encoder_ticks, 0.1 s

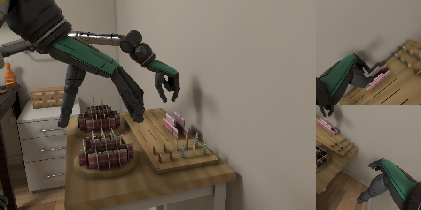R joints 67 64 -19 133 72 -107 49, 432 -244 214, 0 0 -100, 100 0 0, 96, tips 15 -12 123, 21 106 124, 4 106 125, -13 107 122, -28 104 102. L joints 120 35 -107 80 80 -53 42, 692 131 128, 7 -3 -100, -98 16 -7, 4, tips 15 -33 125, 16 -60 125, 6 -44 75, -10 -40 66, -21 -39 60. Torso joints 180. Base. Camera 399 -671 355, 29 92 -28, 95 -30 -1
2811,2773,1829,3562,2865,827,2604,96,15,-12,123,21,106,124,4,106,125,-13,107,122,-28,104,102,3411,2446,831,2953,2958,1448,2530,4,15,-33,125,16,-60,125,6,-44,75,-10,-40,66,-21,-39,60,180,0,0,2048

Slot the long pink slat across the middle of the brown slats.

2815,2771,1829,3561,2866,824,2604,96,15,-12,123,21,106,124,4,106,125,-13,107,122,-28,104,102,3386,2392,797,2861,2901,1447,2639,4,15,-33,125,15,-60,125,6,-44,75,-10,-41,66,-21,-39,59,179,0,0,2048
